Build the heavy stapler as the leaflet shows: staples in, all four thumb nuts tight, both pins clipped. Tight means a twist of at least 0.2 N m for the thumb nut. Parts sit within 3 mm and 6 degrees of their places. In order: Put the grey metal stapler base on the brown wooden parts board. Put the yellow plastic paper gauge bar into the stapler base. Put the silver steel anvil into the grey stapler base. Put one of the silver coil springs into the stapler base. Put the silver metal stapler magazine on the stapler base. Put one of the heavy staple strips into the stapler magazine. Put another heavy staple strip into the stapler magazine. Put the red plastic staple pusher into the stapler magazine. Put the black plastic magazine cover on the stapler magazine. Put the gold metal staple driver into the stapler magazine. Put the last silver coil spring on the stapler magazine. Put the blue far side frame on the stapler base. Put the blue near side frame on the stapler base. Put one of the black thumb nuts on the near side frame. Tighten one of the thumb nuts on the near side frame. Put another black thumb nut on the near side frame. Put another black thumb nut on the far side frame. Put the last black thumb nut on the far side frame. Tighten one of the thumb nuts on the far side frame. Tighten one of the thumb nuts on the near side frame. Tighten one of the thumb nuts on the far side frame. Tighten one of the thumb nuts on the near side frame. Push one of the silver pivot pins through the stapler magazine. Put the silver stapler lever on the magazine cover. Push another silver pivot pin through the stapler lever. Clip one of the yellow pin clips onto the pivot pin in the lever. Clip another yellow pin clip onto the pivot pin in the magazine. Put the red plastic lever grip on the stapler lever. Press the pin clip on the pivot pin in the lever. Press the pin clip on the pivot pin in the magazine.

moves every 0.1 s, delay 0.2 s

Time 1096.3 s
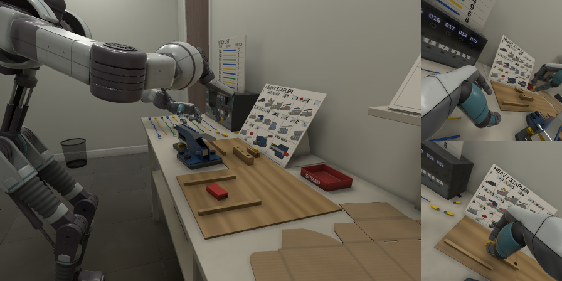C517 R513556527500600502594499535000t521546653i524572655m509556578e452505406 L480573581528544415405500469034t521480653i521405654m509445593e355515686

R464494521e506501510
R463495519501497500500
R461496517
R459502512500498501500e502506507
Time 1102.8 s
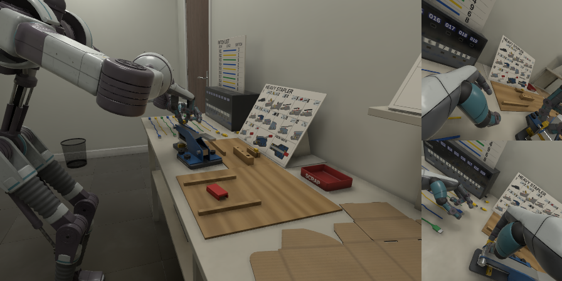C517 R474562541500600503591499541000t522547652i524570654m509556578e453514412 L480573581528544415405500469034t521480653i521405654m509445593e355515686

hold
R500502500
R500502500
hold
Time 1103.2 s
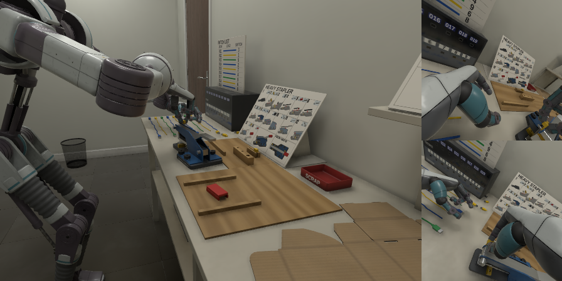C517 R474563541500600503591499541000t522547652i524570654m509556578e453514412 L480573581528544415405500469034t521480653i521405654m509445593e355515686

hold
hold
hold
hold
hold
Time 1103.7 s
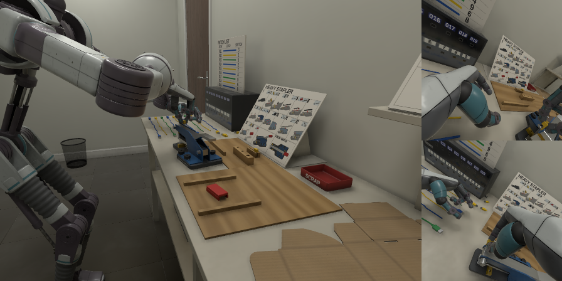C517 R474563541500600503591499541000t522547652i524570654m509556578e453515412 L480573581528544415405500469034t521480653i521405654m509445593e355515686

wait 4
R500501500t501503499
Rt501502500m500499501
R500500500i501496499m500499502
Rt500502500i500497499m500499503
Rm500499503
Ri500498499m500500503
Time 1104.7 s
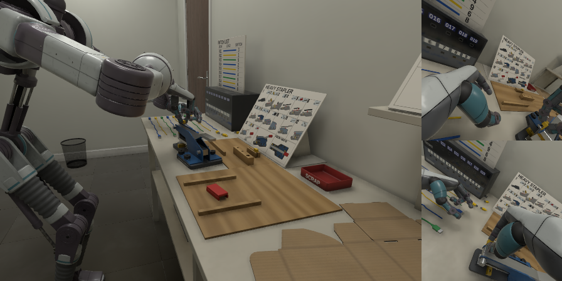C517 R474563541500600503591499541000t522546653i525570654m509555580e453514412 L480573581528544415405500469034t521480653i521405654m509445593e355515686

hold
Rm500500502
hold
Rt500501500i500499500
Rt500499500i500499500m500500499
Ri500501500
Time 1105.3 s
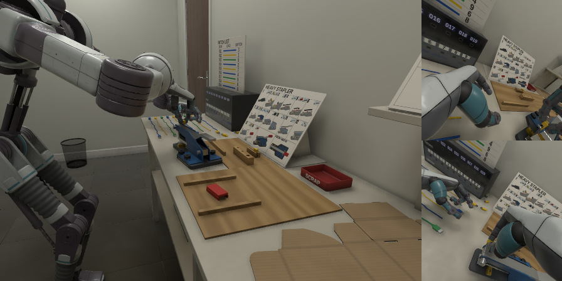C517 R474563541500600503591499541000t522547653i524571654m509555584e453514412 L480573581528544415405500469034t521480653i521405654m509445593e355515686

Rt500499500
Rt500499500i500502500
Rt500498500
Ri499502500
